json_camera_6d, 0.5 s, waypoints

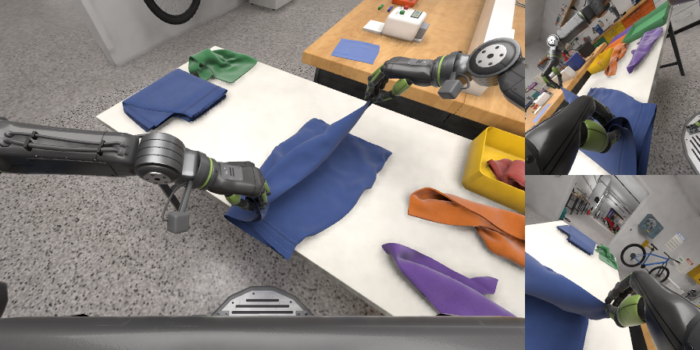R 288 -202 580, -24 34 91, -66 -74 11, 0, tips 16 42 123, 22 55 125, 4 54 123, -13 50 122, -27 52 110. L -20 68 492, 17 54 82, -97 24 5, 0, tips 16 -41 123, 22 -56 125, 4 -53 125, -13 -50 122, -28 -52 109. Base. Head 0 55. Camera 539, 0 -57 -82
{"right": {"position": [0.288, -0.202, 0.580], "rotation": [-0.711, 0.575, -0.404, -0.661, -0.743, 0.106], "gripper": 0.000, "thumb": [0.016, 0.042, 0.123], "index": [0.022, 0.055, 0.125], "middle": [0.004, 0.054, 0.123], "ring": [-0.013, 0.050, 0.122], "little": [-0.027, 0.052, 0.110]}, "left": {"position": [-0.020, 0.068, 0.492], "rotation": [0.169, 0.808, -0.564, -0.971, 0.236, 0.048], "gripper": 0.000, "thumb": [0.016, -0.041, 0.123], "index": [0.022, -0.056, 0.125], "middle": [0.004, -0.053, 0.125], "ring": [-0.013, -0.050, 0.122], "little": [-0.028, -0.052, 0.109]}, "base": [0.000, 0.000, 0.000], "head": [-0.001, 0.960]}

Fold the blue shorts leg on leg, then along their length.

{"right": {"position": [0.285, -0.204, 0.582], "rotation": [-0.711, 0.577, -0.402, -0.663, -0.741, 0.110], "gripper": 0.000, "thumb": [0.017, 0.050, 0.120], "index": [0.020, 0.048, 0.123], "middle": [0.004, 0.054, 0.124], "ring": [-0.013, 0.051, 0.122], "little": [-0.027, 0.053, 0.110]}, "left": {"position": [-0.023, 0.067, 0.493], "rotation": [0.170, 0.806, -0.567, -0.970, 0.240, 0.050], "gripper": 0.000, "thumb": [0.016, -0.050, 0.119], "index": [0.021, -0.049, 0.123], "middle": [0.004, -0.051, 0.124], "ring": [-0.013, -0.050, 0.122], "little": [-0.027, -0.052, 0.109]}, "base": [-0.016, -0.022, 0.000], "head": [-0.001, 0.959]}
